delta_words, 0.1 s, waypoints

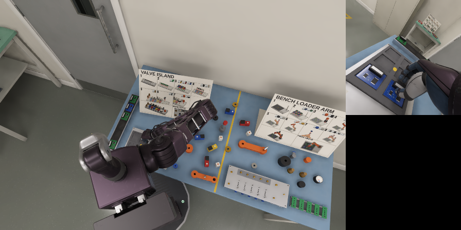R -186 1216 376, 0 100 -9, -94 3 34, 20, tips 12 23 104, 20 55 105, 5 55 105, -9 34 52, -18 34 48. Base. Camera 2076, -3 91 41, 100 3 0

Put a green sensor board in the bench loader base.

R left 13 up 25 away 13 open 1t500500500i500500500m500499500r500500501l501500500 B500500500
